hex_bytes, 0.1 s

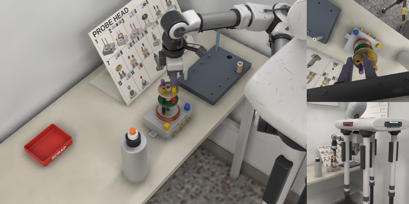R 48 1068 1022, 0 100 0, 7 0 -100, 25. Base. Camera 1258, -1 76 65, 100 1 0

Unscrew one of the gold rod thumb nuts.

80080080080180182FB53800800800
